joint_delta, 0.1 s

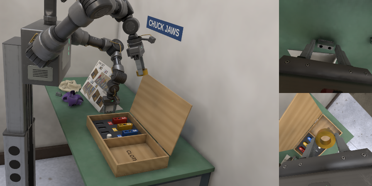R joints 140 29 -117 115 -73 19 5, 521 -237 508, 33 -8 -94, -23 -97 0, 53. L joints 76 33 -124 105 -64 -23 -89, 387 313 30, -5 19 -98, -95 -31 -1, 59. Torso joints 924. Base. Camera 389 -1510 880, 10 93 -35, 99 -6 12

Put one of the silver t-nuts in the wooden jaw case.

R501500501501499501500490 L500500500500500500500460
